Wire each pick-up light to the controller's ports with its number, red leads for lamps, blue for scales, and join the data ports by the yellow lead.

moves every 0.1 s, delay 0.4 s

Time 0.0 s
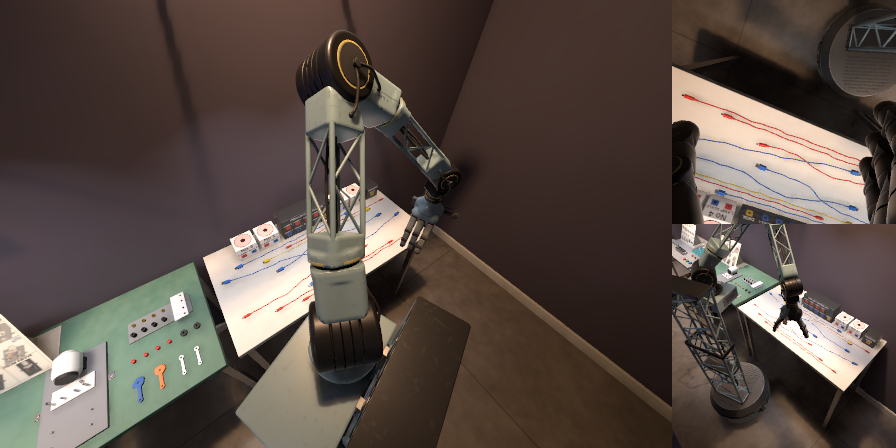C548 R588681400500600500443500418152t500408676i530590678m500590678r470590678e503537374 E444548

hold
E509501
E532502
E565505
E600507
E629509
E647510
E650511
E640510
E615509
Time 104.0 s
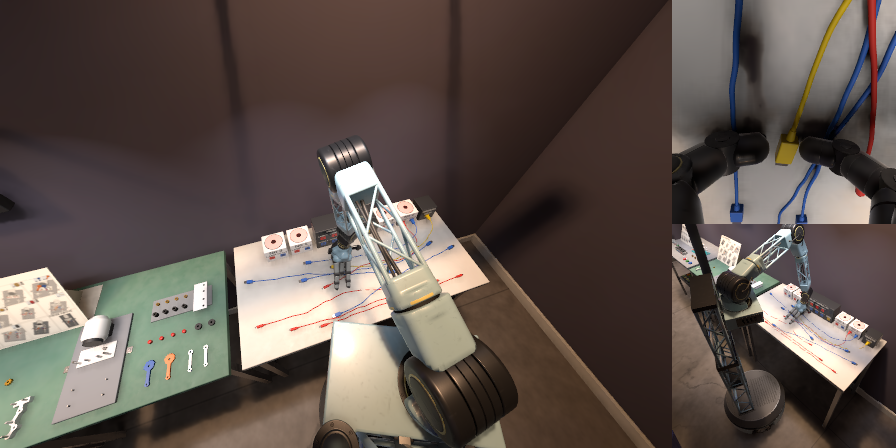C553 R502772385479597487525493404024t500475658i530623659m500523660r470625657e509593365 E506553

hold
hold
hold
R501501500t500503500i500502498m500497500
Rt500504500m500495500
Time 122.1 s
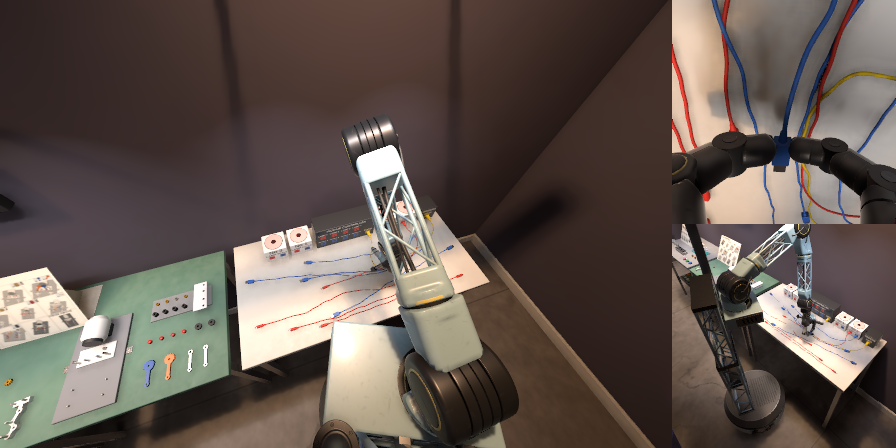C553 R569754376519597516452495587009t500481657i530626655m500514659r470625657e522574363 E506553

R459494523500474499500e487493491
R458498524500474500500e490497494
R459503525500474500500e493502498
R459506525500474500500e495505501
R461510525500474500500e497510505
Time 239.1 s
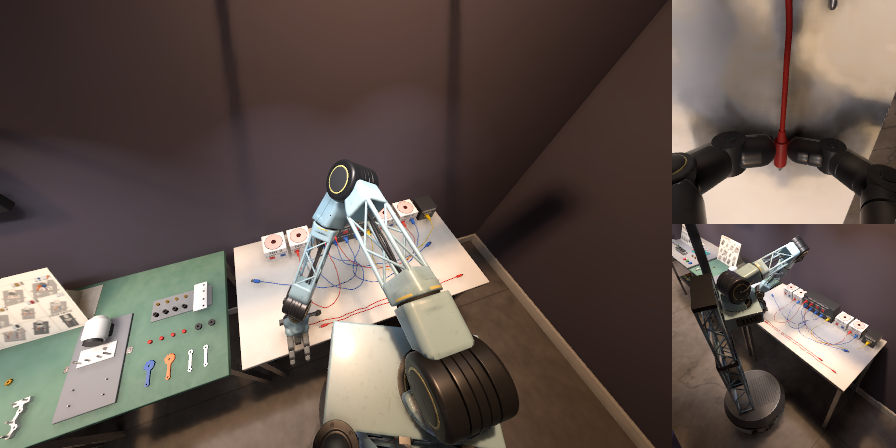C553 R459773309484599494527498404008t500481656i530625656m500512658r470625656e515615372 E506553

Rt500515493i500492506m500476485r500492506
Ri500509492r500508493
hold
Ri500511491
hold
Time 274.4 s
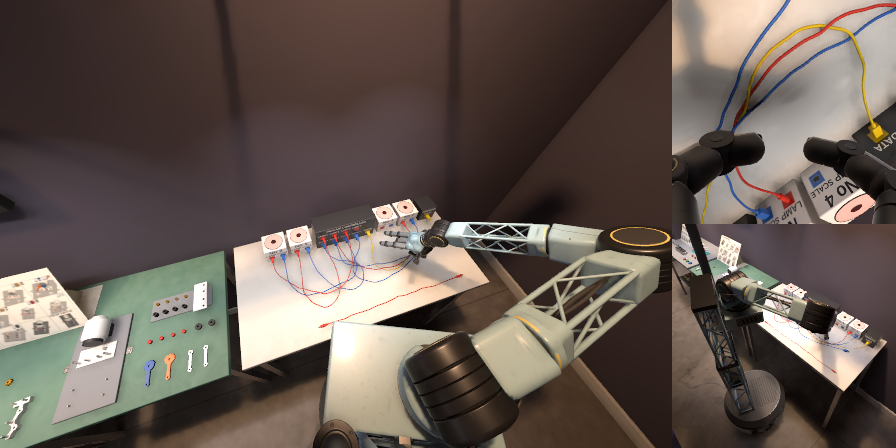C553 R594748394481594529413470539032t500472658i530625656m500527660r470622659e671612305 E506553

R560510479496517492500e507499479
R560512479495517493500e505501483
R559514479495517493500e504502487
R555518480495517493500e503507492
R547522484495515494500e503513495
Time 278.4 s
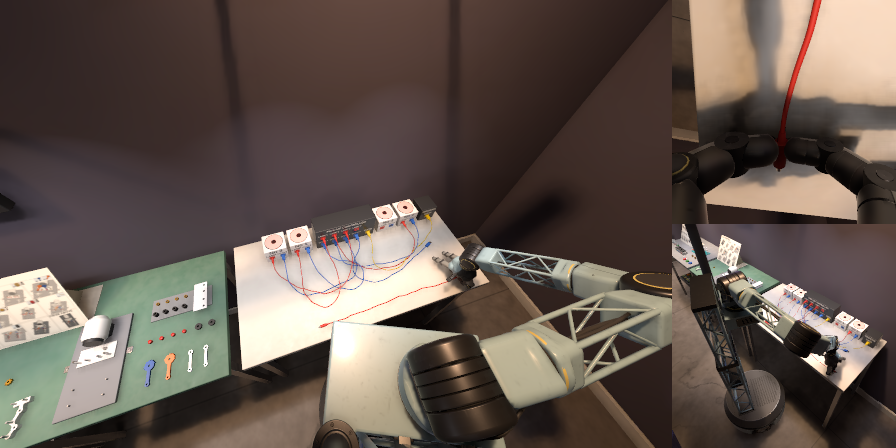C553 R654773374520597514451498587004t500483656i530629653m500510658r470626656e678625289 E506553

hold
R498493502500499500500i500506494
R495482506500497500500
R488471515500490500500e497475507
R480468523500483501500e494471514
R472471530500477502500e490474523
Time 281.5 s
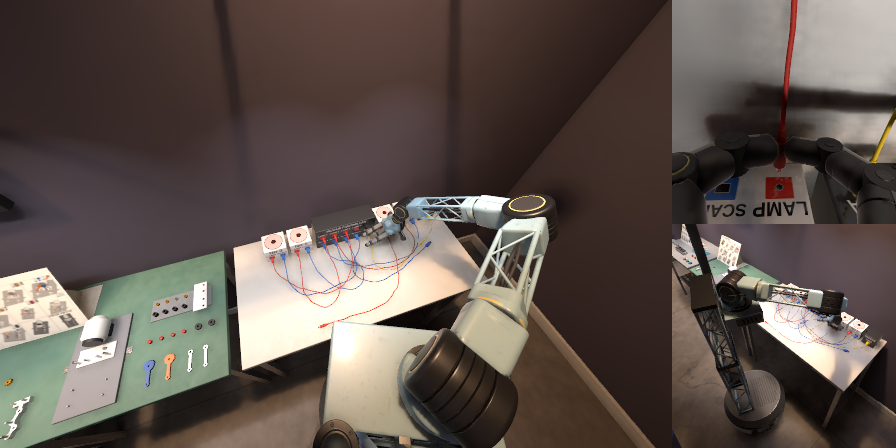C553 R571766430486598513406491467003t500483656i530633649m500510659r470626656e639628349 E506553

R496497509498496499500
R497498508499497499500
R497498508
R498499507
R498500506
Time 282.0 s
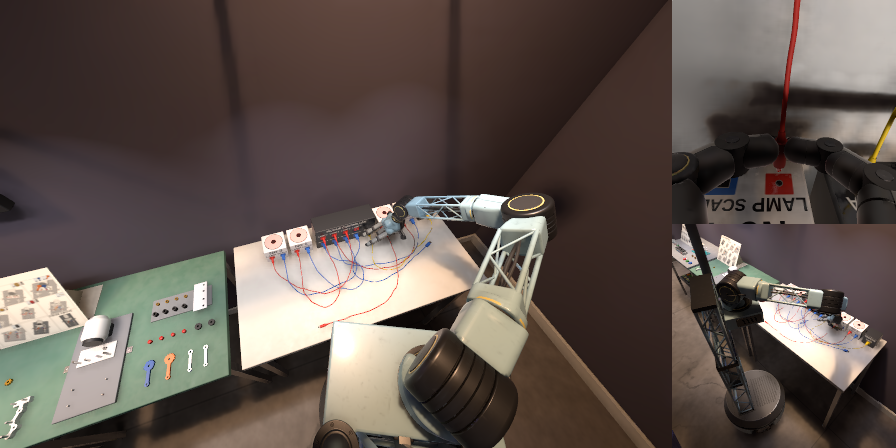C553 R571765432487599510408491463003t500483656i530632649m500510659r470626656e638628350 E506553

R499500505
R498500504e500505502
R498500504
hold
hold
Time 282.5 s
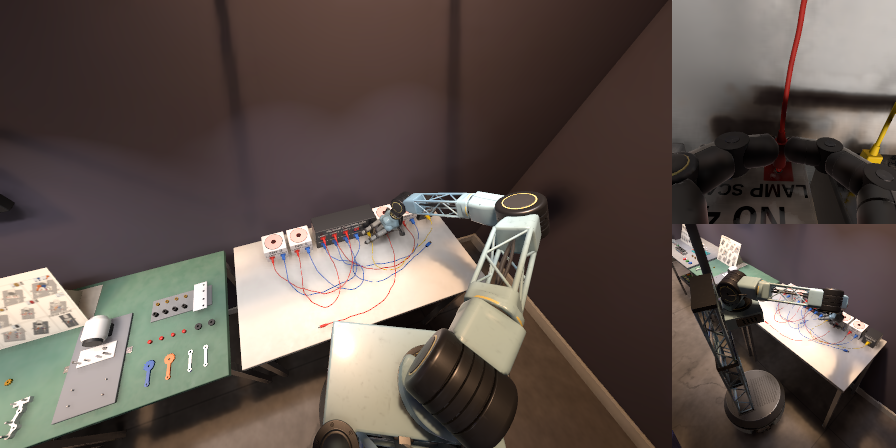C553 R570765435487599510408492462003t500483656i530633649m500510659r470626656e635629352 E506553

hold
R497498503500497500500
R495498504500495500500
R494498506
R493498507500498501500
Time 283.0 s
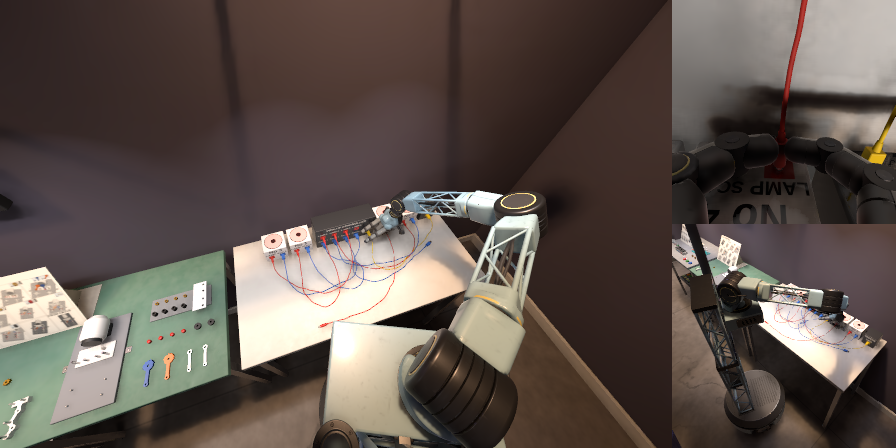C553 R569764436487599510408492462003t500483657i530633649m500510659r470626656e635629353 E506553

R493498508
R494498509
R494499509i500495505
R494498509r500501499
Ri500495505r500502497
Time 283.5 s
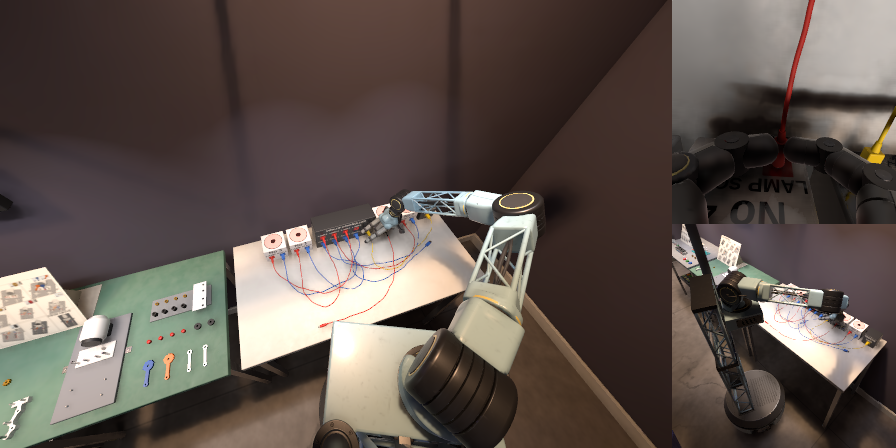C553 R568764437486599509410491458003t500483657i530633649m500509659r470626656e634630354 E506553

R494498508
R495498505r500501499
R497498502r500503497
R498498501
R499498500499500499500
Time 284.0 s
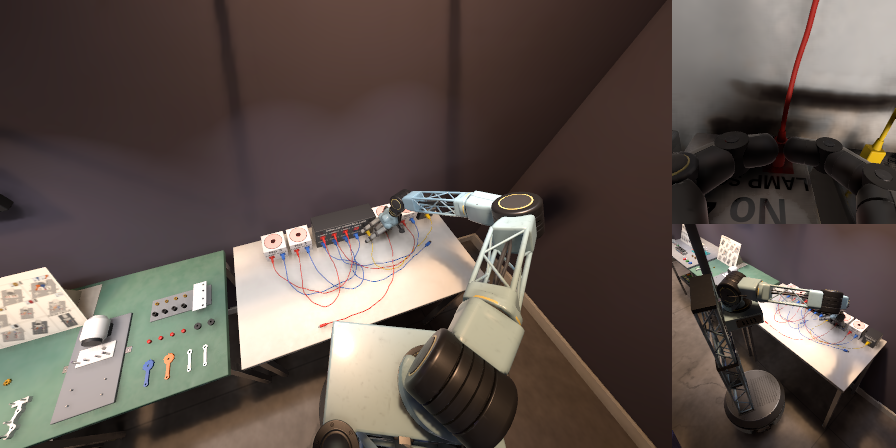C553 R568764438486598510410491457003t500483657i530627654m500510659r470626655e634630354 E506553

R499498500
hold
Rr500495505
R499498500r500495506
hold
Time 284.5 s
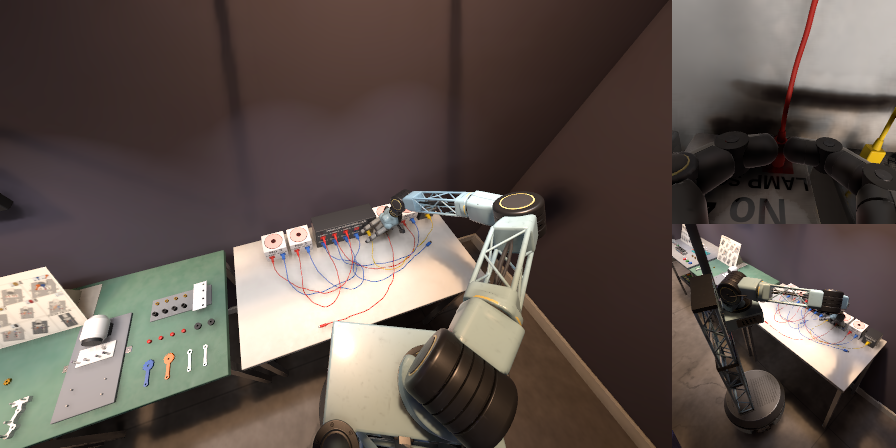C553 R569764437486599510410492457003t500483657i530627655m500509659r470628653e634629353 E506553

R499499500t500509495m500487492r500499501
R499499500500501500500t500500499m500499500r500502498
Rm500501500r500502498
R500500501500501500500t500499500
Rt500499500m500501500r500502498
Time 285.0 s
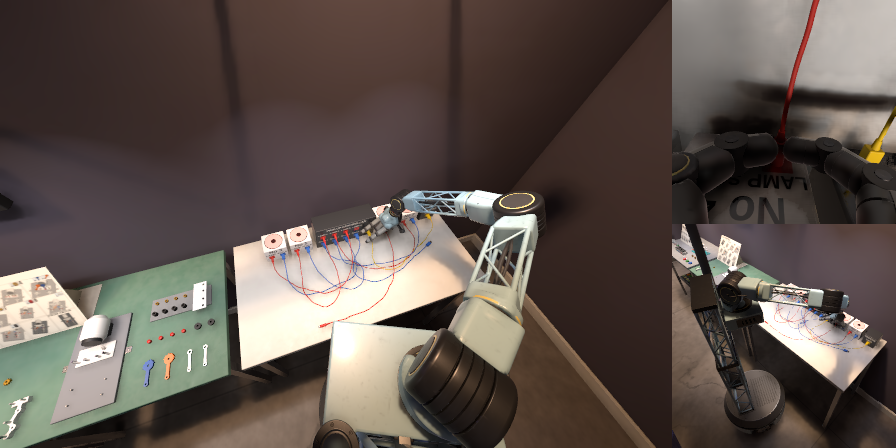C553 R569764437486599510410492456003t500482658i530627655m500509659r470624657e634629353 E506553

R500500500m500501500
R500499500500501501500t500495500m500505500r500503497
Rt500491501i500499501m500512500
R502494497500502501500t500490500m500512500r500504496e506496495
R506486491500505500500t500495500e511488492
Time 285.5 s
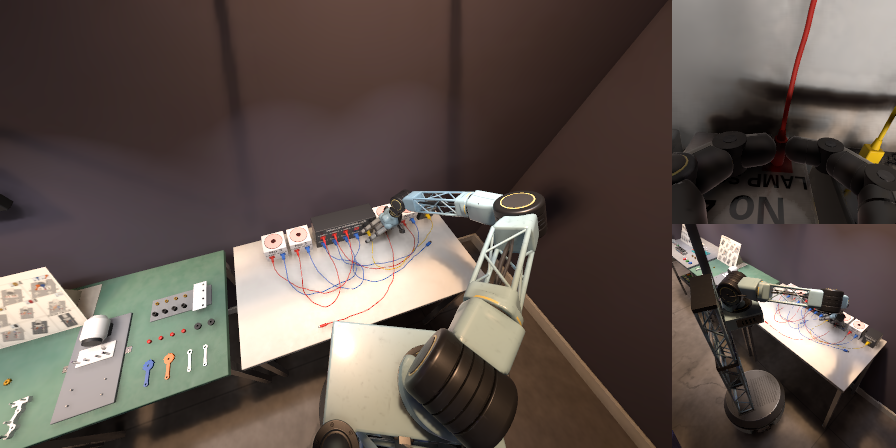C553 R569764437486598511410492457007t500481658i530627655m500511659r470625657e635629353 E506553

R514479484500511501500t500499500i500499501m500504501r500502498
R524477476500518501500r500500499
R534481472500523502500r500499500e527470473
R541487471501526502500r500501499e529474469
R547493473501527502500r500502498e529483468
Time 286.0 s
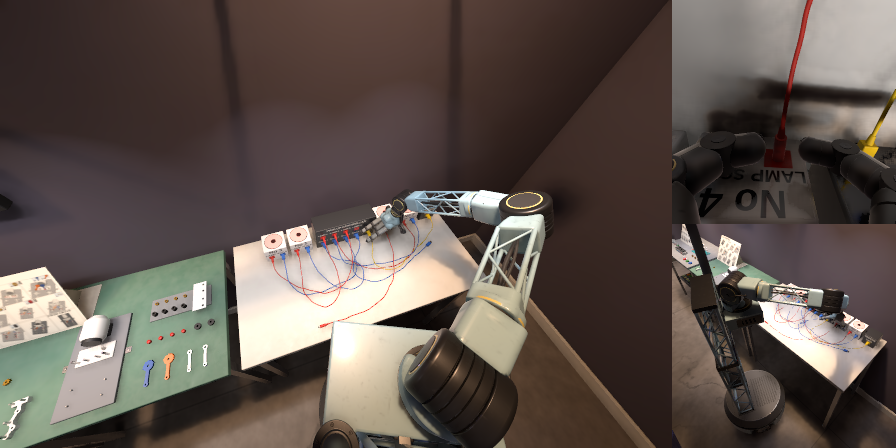C553 R571759434486598513407491463028t500472658i530626656m500524660r470626656e639624349 E506553

R550495477501528502500e526485469
R551499480501528502500r500504496e524488469
R552500483501527502500e521490471
R553502487501527502500e520496472
R554505491501528501500e517500476
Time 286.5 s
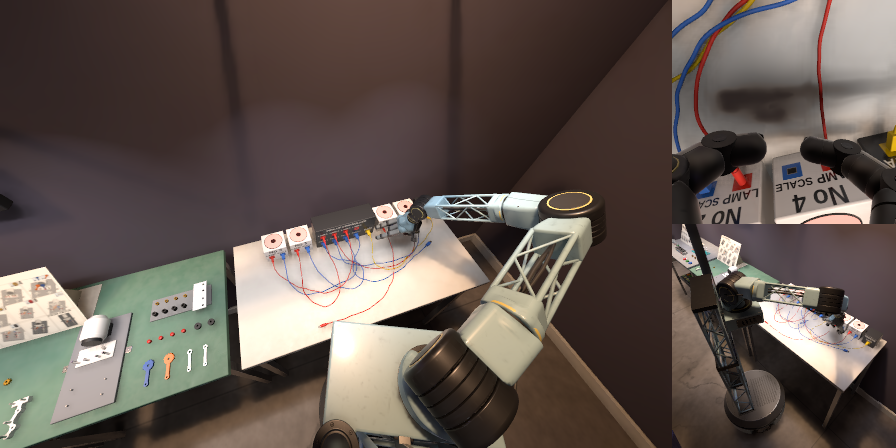C553 R592753422490598520401489507028t500473658i530625657m500524660r470622660e652613335 E506553

R551512497502527501500e513510483
R545518504502526500500e508516491
R532524507502521500500e504523498
R517526507501515500500
R506521504501508500500
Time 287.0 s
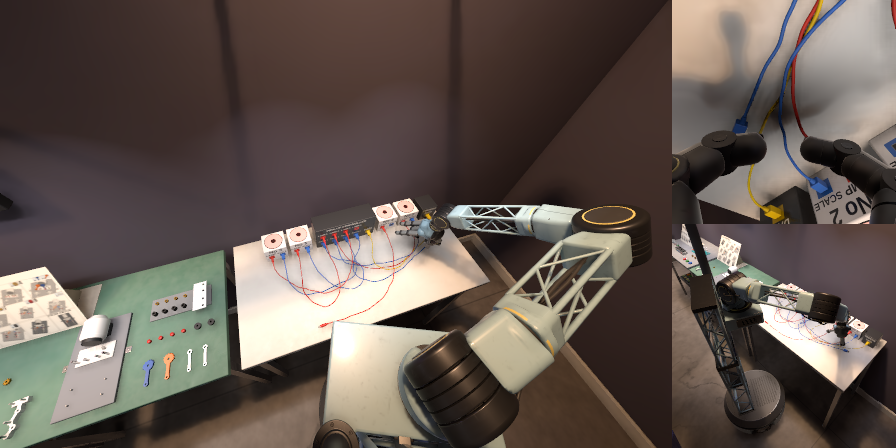C553 R618755416498597525416485552028t500473658i530625657m500524660r470622660e661611322 E506553

R500512501
R499503500501501499500
hold
hold
R500505501499497498500t500502500m500498500r500503497
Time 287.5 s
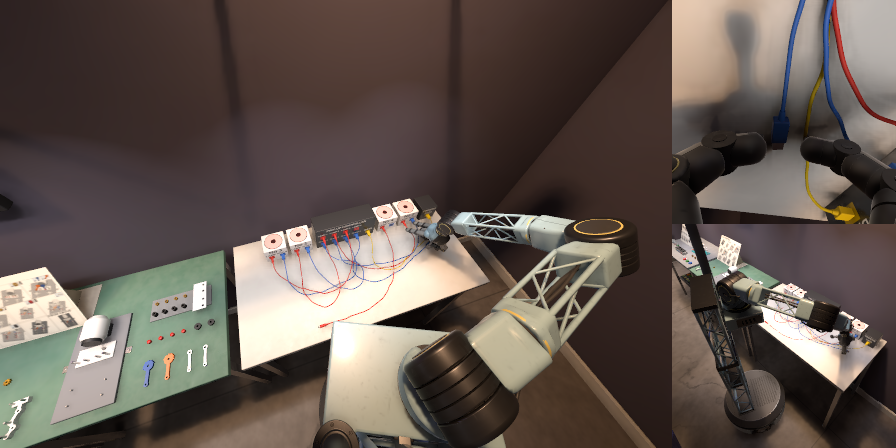C553 R628765418503596526431483570028t500473658i530625657m500524660r470622660e662620322 E506553

R499510502499495496500t500502499i500499501m500497499r500502498
R498512502499494496500t500504498i500495504m500494497r500500499
R497510501499495496500t500501500i500499500m500499500r500503497
R500507500499497497500i500501499m500501501r500505496
R500505500r500508493
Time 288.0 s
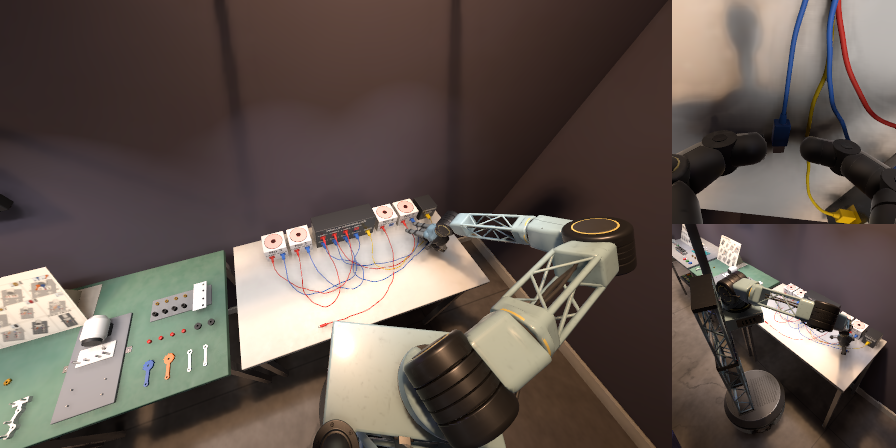C553 R627767419505596526428485568025t500474658i530625657m500523660r470621660e661621324 E506553

R502502497500499500500r500505496e503504496
R504501494500498500500
R504500495499498498500
R502500498498499497500
hold
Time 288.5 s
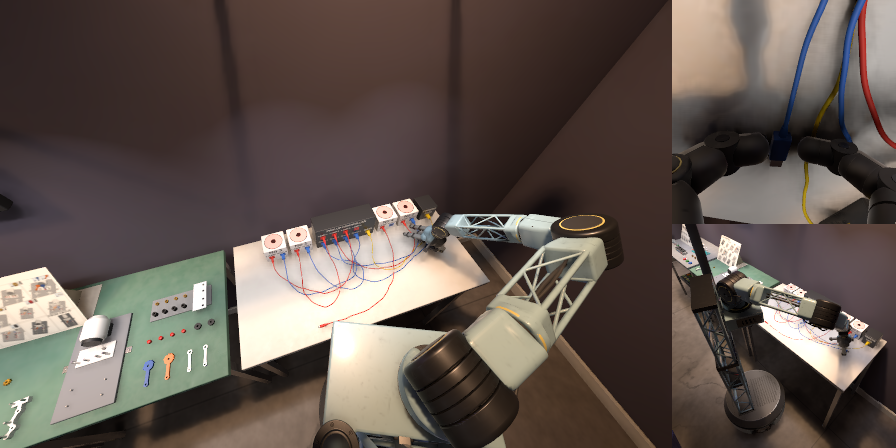C553 R627770418507597525424489564023t500475658i530625657m500522660r470625657e660623326 E506553

hold
R500500500
hold
hold
hold
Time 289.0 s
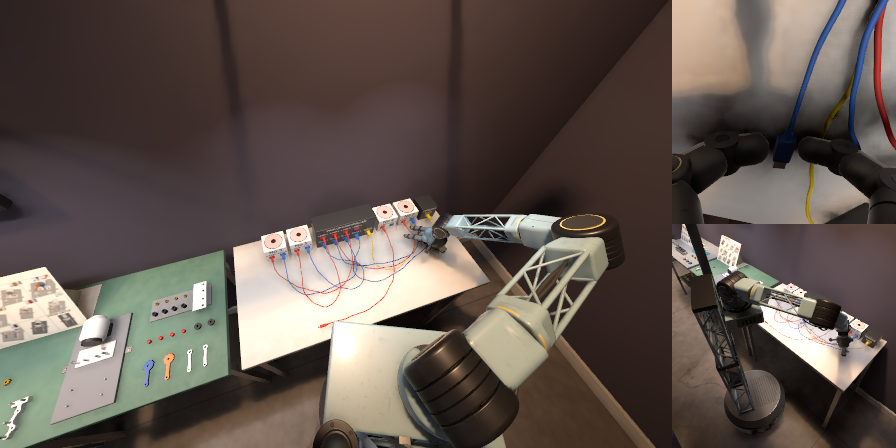C553 R628770417509597524423492563023t500475658i530625657m500522660r470625657e659622327 E506553

R499500500t500502500m500498500
R498501502t500505500m500495500
R497502502t500505500
Rt500504500m500495500
Rt500503500m500495500
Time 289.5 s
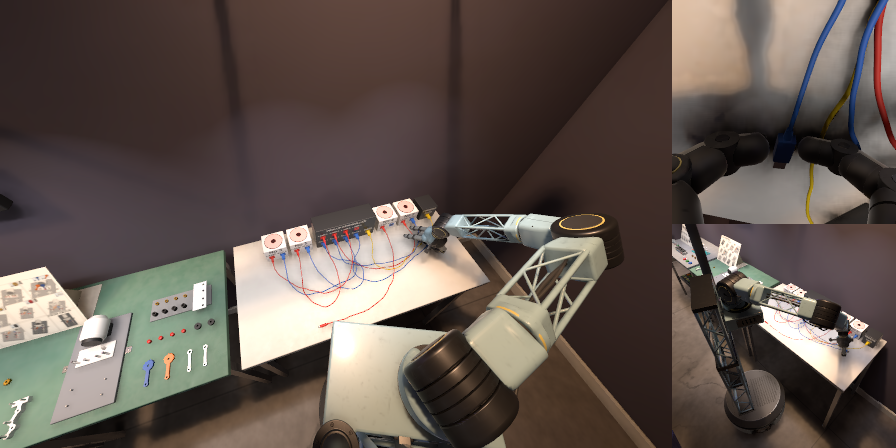C553 R628771418509597524423492563023t500475658i530625657m500522660r470625657e659622327 E506553

R500502500t500501499i500499501m500495498r500499500
Rt500508495i500494505m500484491r500496504
Rt500515491i500493506m500474483r500493506
R500502499t500517490i500492506m500473481r500492506
Ri500492506m500473482r500492506
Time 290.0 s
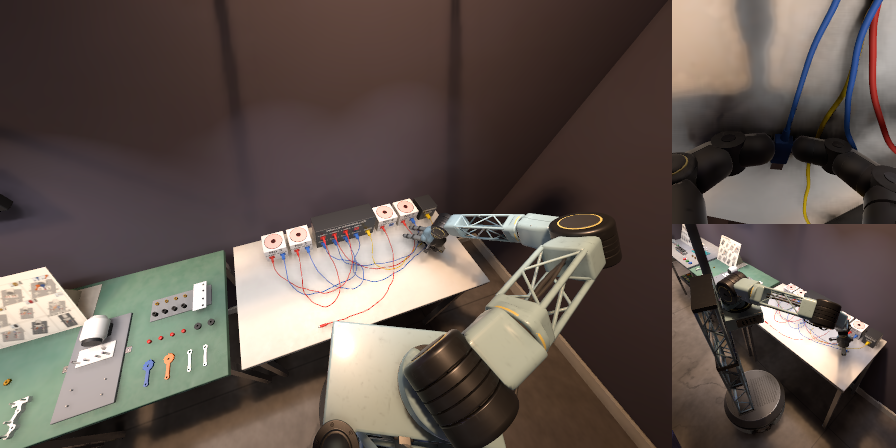C553 R627771418510597524423492563013t500480658i530625657m500516661r470624657e658622328 E506553

Rt500517491i500492506r500492506
Ri500492506r500492505
Rr500492505
Ri500492505r500492505
Ri500492505r500492505
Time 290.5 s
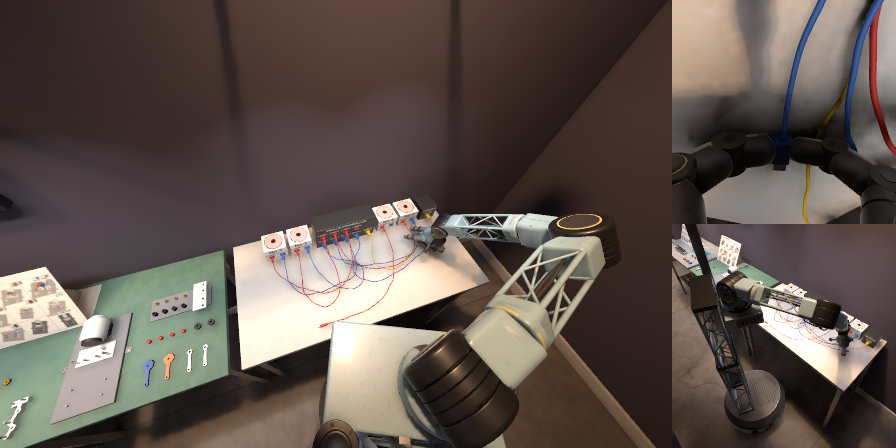C553 R627771418509597524423492563010t500481657i530617663m500514659r470614666e659622328 E506553

R501502500499500499500i500512490r500514490
Ri500515487
Ri500515487r500516489
Rr500511491
Ri500500499r500507494
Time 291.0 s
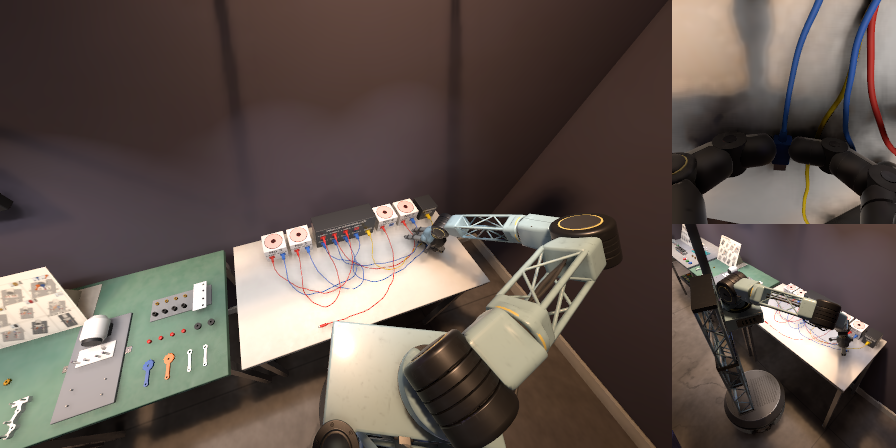C553 R627771418509597524423491563009t500481657i530616664m500514659r470605671e659622328 E506553

Ri500498502
hold
hold
hold
hold
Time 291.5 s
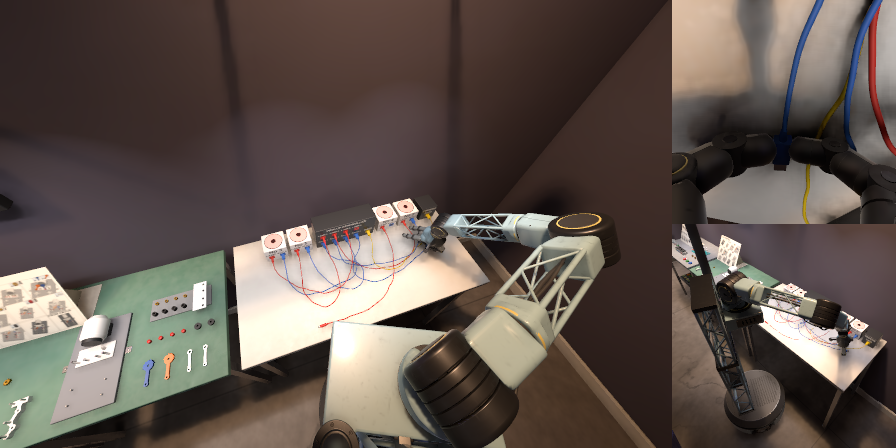C553 R627771418510597523423493563009t500481657i530626656m500514659r470625656e658622329 E506553

R501489499
R501477499500499500500e504482493
R496465501500492500500e503473493
R487465502500483500500e500472496
R477470508500476500500e496475501
R469480509499473500500e493486507
R465488511499472500500e491494511
R464492512499472500500e490498513
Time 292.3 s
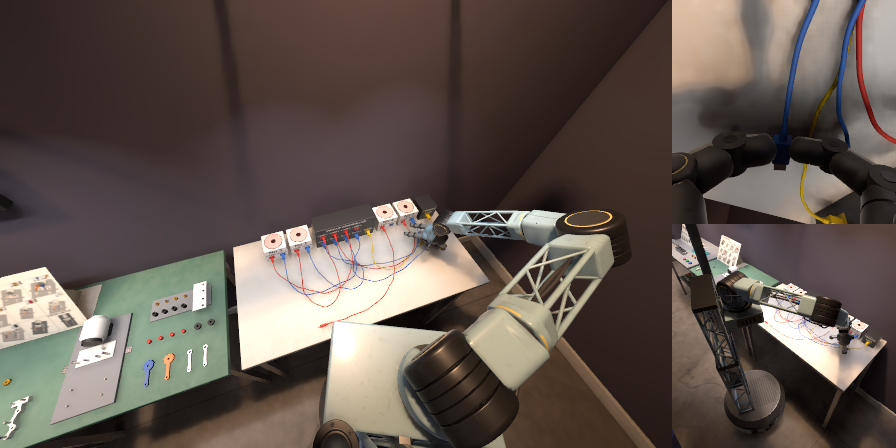C553 R625760418507597524416493554009t500481657i530625656m500514659r470626656e659613326 E506553

R464497512500472500500e491502512
R463499511500472500500e491507513
R464502511500472500500e492511512
R464505513500472500500e490516515
R462512515500477500500e487522518
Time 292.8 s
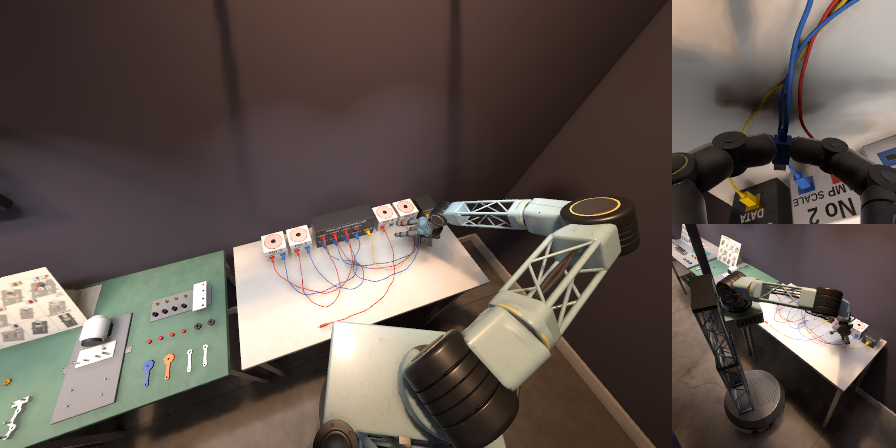C553 R610753423497597525401494514009t500481657i530625656m500514659r470626656e655609331 E506553

R462519517500483500500e483527522
R471525516500490500500
R484524513
R494517506
hold
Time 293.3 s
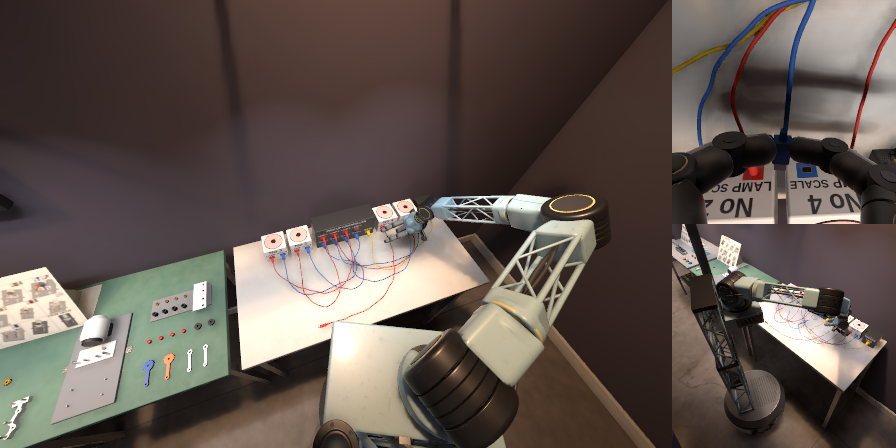C553 R591756429487597521405494470009t500481657i530626656m500514659r470626656e649618340 E506553

hold
hold
hold
R499499504500499501500
R498498508501498501500
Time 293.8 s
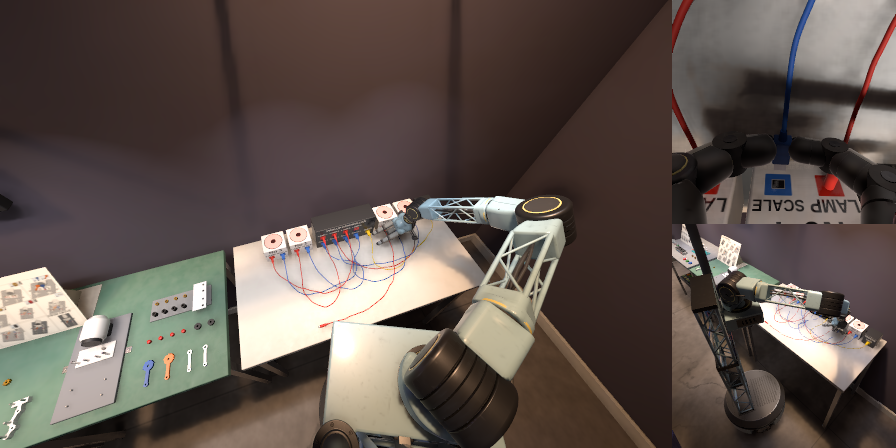C553 R585765434486597520407494464009t500481657i530626656m500514659r470626656e645624344 E506553

R497498511501498501500
R497499510
R497499508500499500500
R498499507
R498499506
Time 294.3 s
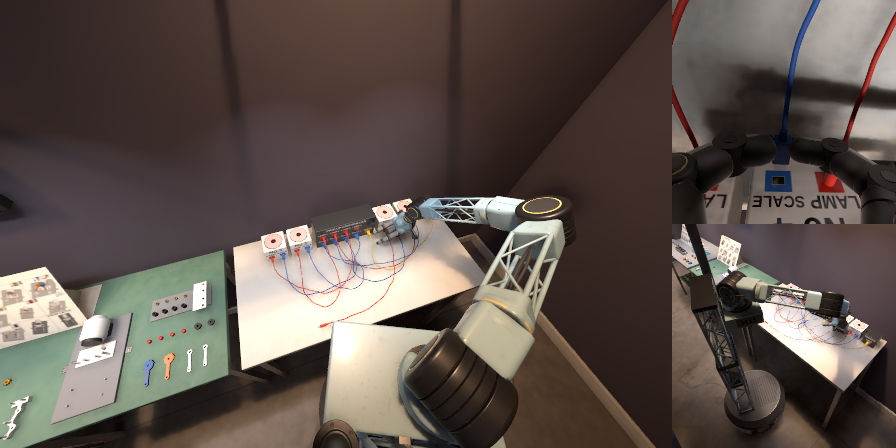C553 R585764436485597521408493463009t500481657i530626656m500514659r470626656e644625345 E506553

R498500505e498505502
R498500504
R499500504
hold
hold
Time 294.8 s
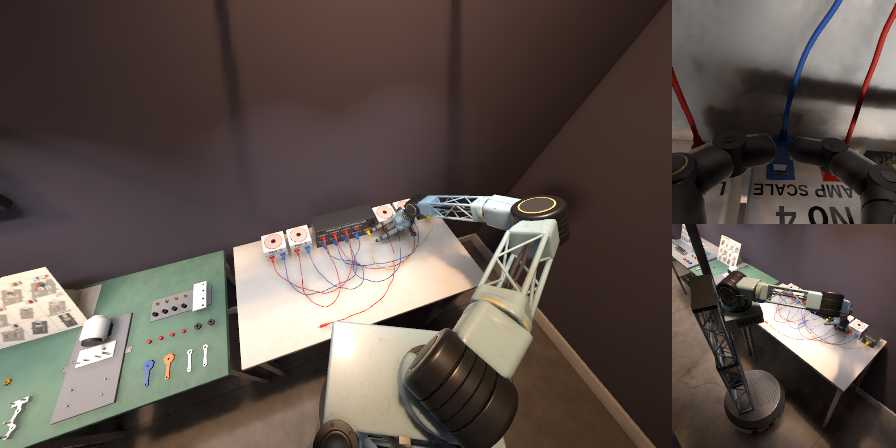C553 R583764440484597521408493461009t500481657i530626656m500514659r470626656e643626346 E506553

hold
R498500503500498500500
R495501505500496500500
R494501508
R494500508
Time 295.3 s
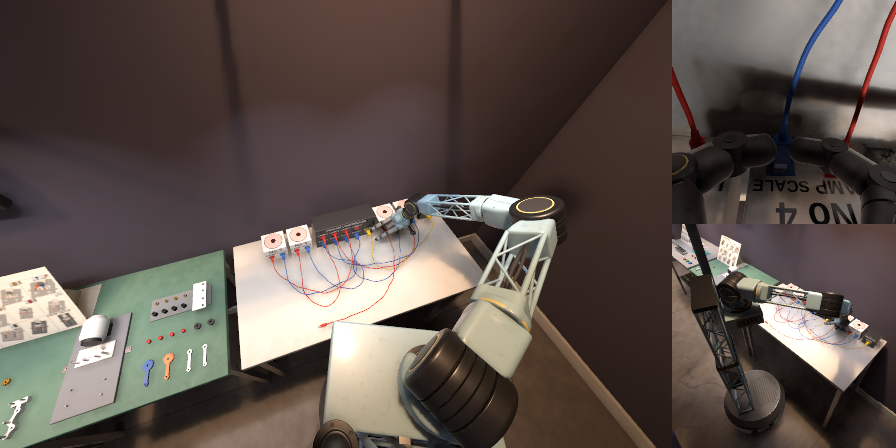C553 R583763440484597521408493461009t500482657i530626656m500514659r470626656e642627346 E506553

R494500510
R494500511
R493500512
R493500511
hold
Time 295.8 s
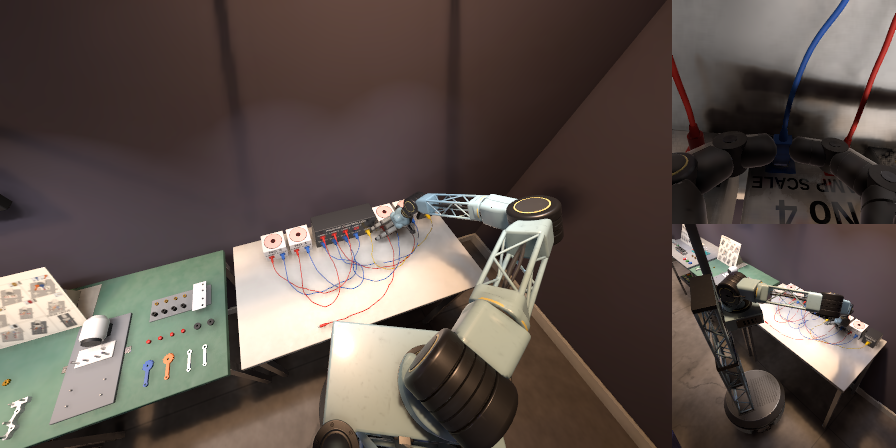C553 R582763442484597520409493459009t500482657i530626656m500514659r470626656e641628348 E506553

R493500510500500500500
R495500506
R496500502
R498500500r500501500e501501499
R499500498
hold
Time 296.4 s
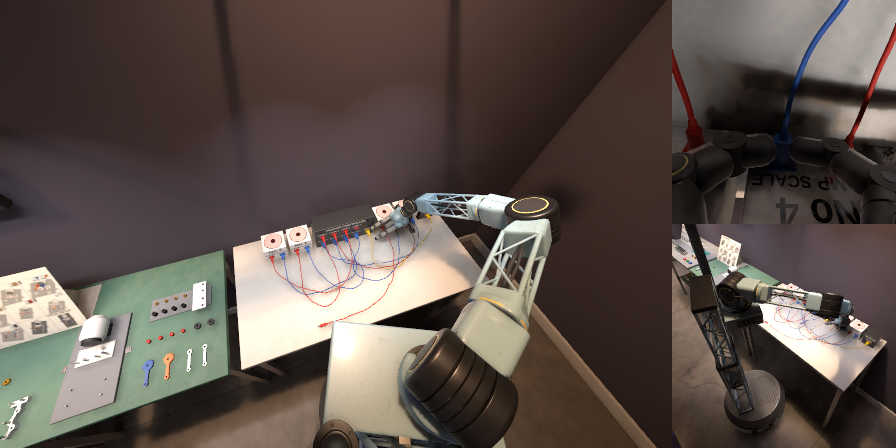C553 R582764444483596520410494457010t500482657i530626656m500514659r470626655e640628348 E506553

Rr500501499
R498500499r500505495
R499500499
hold
R499500499500500500500t500509496i500500499m500485492r500499500
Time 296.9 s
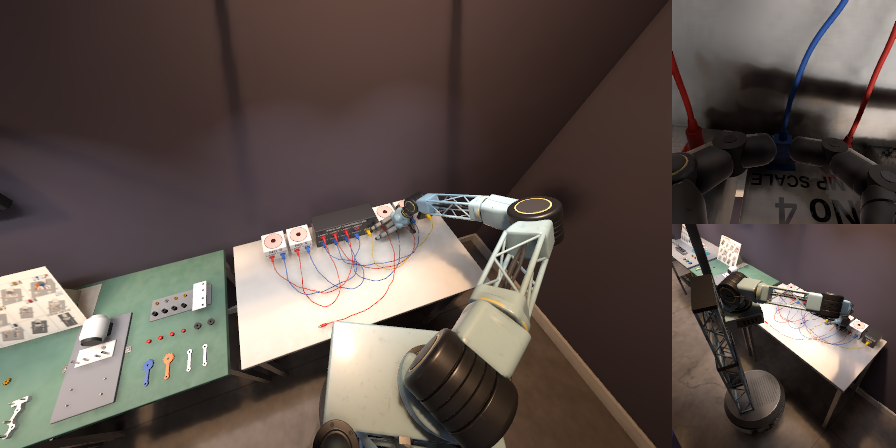C553 R582763442483596521410494458009t500481657i530626656m500514659r470627655e642628347 E506553

Rt500499500i500501500m500499500r500497503
Rm500500501
R499501499501500501500i500502498m500501500r500497503
Rt500499499r500499501
Rt500499500m500501499
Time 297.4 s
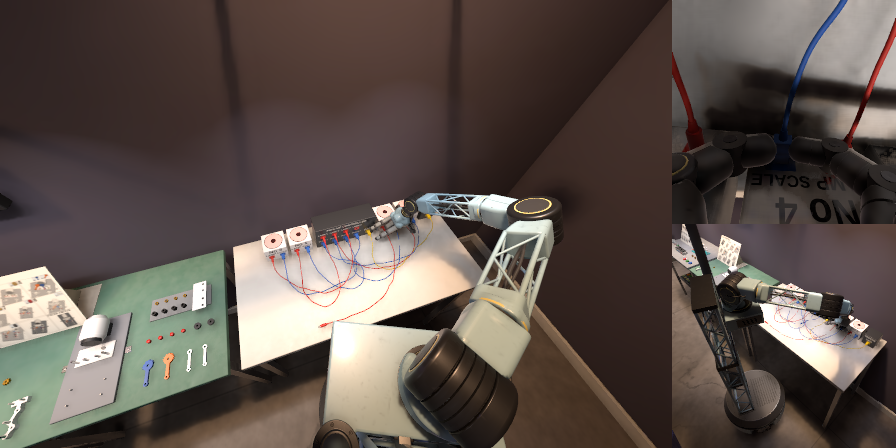C553 R582763442484596521409494458010t500481657i530624658m500514659r470629652e642628347 E506553

R500499500501500500500t500495500m500505499
Rt500491500m500510499r500499501
R500493496501499500500t500490500i500499501m500510500r500498502
R499486489500497500500t500495501m500506501
R493479476500494500500t500499501e512480488
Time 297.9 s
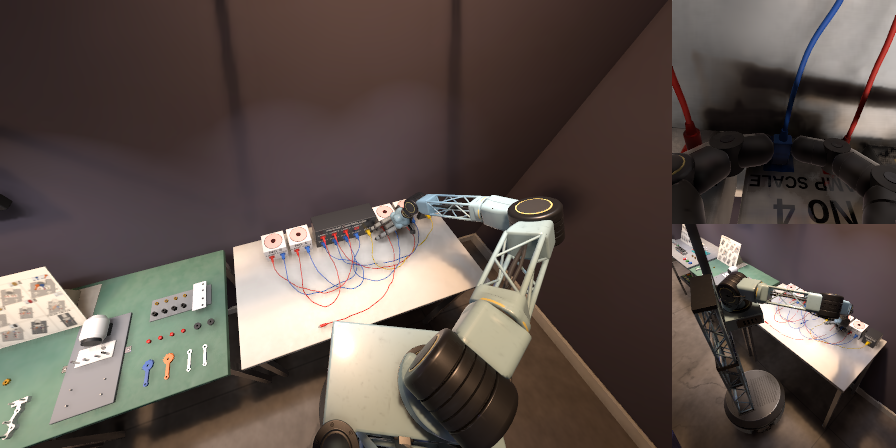C553 R582763442483596522410493458015t500479657i530626656m500517660r470627654e642628346 E506553

R483479461499489500500r500499501e513476486
R472483450499484499500e510477489
R465489445499482499500t500501500e505478493
R460493444499481499500e501482497
R459497442498481499500e498486500
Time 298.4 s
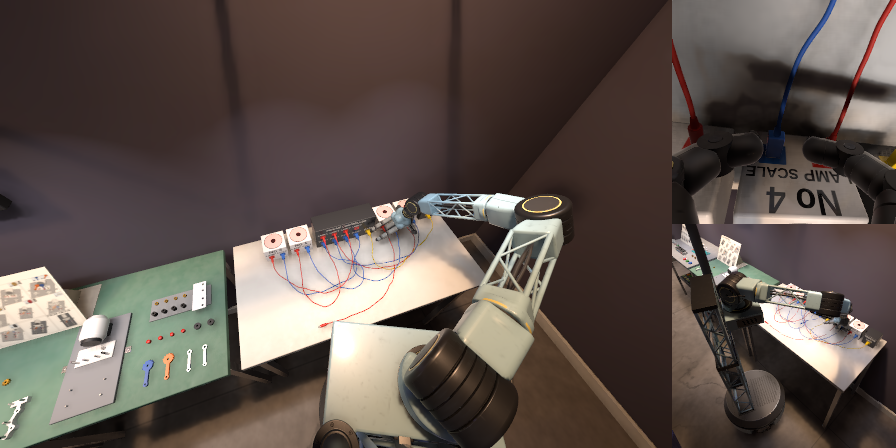C553 R579756433481596521413494451032t500471658i530625657m500526660r470625656e646620342 E506553

R458497443498481499500e494488504
R458498443498481499500e493491506
R457499443498481499500e490494509
R457500443498481499500e487498512
R458501443499481499500e485499514
